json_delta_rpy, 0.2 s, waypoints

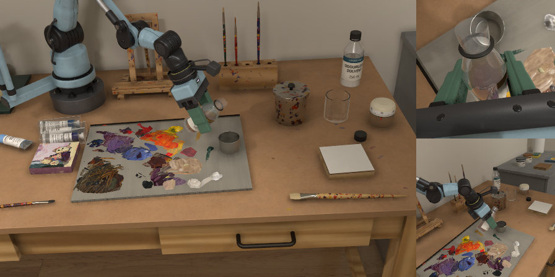R 456 87 77, 35 18 -92, 46 -89 0, 51. Camera 1205 -619 753, -60 56 -58, 71 70 -6

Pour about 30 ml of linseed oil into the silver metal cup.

{"arm": {"position": {"x": -3.1, "y": -7.3, "z": -7.7}, "rotation": {"roll": -2.9, "pitch": 5.2, "yaw": -0.2}, "grip": 0.50}}
